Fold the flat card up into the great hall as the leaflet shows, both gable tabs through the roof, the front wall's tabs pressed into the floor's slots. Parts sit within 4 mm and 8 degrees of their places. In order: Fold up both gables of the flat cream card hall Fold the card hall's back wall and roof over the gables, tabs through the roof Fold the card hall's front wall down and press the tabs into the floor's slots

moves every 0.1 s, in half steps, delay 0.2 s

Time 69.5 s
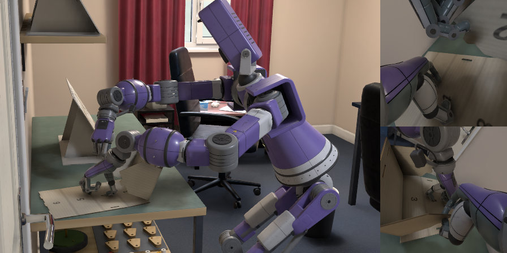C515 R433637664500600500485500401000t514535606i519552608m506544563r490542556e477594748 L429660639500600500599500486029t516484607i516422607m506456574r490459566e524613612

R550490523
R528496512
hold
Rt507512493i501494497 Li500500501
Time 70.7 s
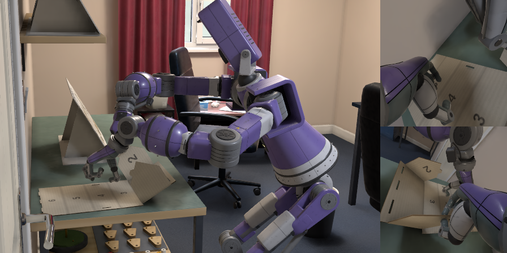C515 R446633671500600500486500401000t514534608i519551607m506545563r490543556e474590763 L431648639500600500598500481030t517484607i516422608m506456574r490459566e526608610

Rt501490499i498515501m500498507r500499505 L555428488502516498500
R503498504t501487501i498517501m500498508r500499505 L564432484502518500500
R506490511t499487505i498517503m500500506r500499505 L571442485500518500500
R509482519t498485512i498517511m500501504r500499505 L575454487500516498500
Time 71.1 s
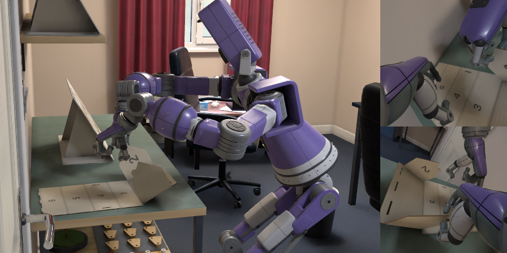C515 R446633671500600500486500401012t515526607i518563607m506544567r490542559e474590763 L441628637500600500595500470029t516484607i516422607m506456574r490459566e531600605

R510480525t500485515i499516517 L585474487502514498500
R510480525t501489511 L593494484502514498500
R511480521t502496505 L594508480500512498500
R507484519i500500501m500500501 L578512482500510498500
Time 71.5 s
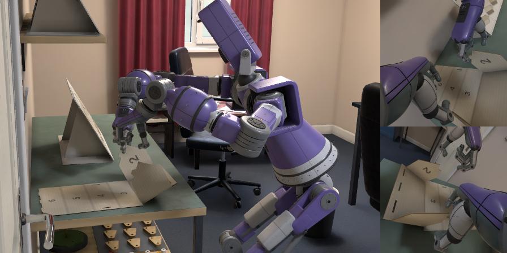C515 R448630675500600500486500401043t514507620i515587621m506544573r490541565e474589768 L458618634499600500591501459029t516484607i516422607m506456574r490459566e544597599

R501498518t500501500 L541506492
R496508513
R497508507t499499500
L498502498
